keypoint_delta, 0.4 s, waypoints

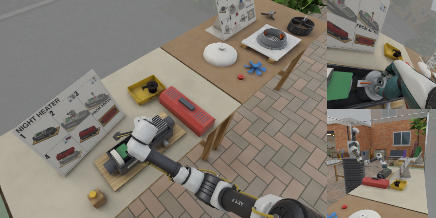R -112 813 463, 0 100 0, -24 0 97, 11, tips 14 27 124, 15 63 125, 7 45 63, -10 43 56, -22 42 51. Base. Camera 931, -1 80 60, 100 1 0

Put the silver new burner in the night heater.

R500497499502499495500500505t500495500i500505500m500500500r500499500l500500500 B500500500
